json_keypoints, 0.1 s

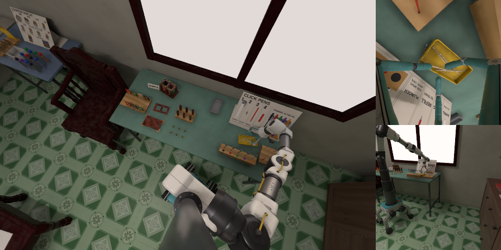R 625 -131 778, -13 16 -98, -62 75 20, 34, tips 0 -23 168, 20 12 168, -20 12 168. Base. Head 39 69. Camera 20 28 2039, 28 23 -93, 63 -78 0
{"arm": {"points": [640.2, -150.4, 895.7, 642.0, -151.8, 772.7, 608.2, -111.0, 783.7], "thumb": [0.0, -23.4, 167.6], "index": [20.3, 11.5, 167.8], "middle": [-20.3, 11.9, 167.6]}, "base": [0.0, 0.0, 0.000], "head": [0.683, 1.200]}

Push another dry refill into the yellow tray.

{"arm": {"points": [638.5, -142.6, 886.3, 640.5, -144.2, 763.3, 605.5, -104.5, 774.1], "thumb": [0.0, -23.0, 167.5], "index": [20.4, 11.6, 167.7], "middle": [-20.8, 11.7, 167.5]}, "base": [0.0, 0.1, 0.000]}
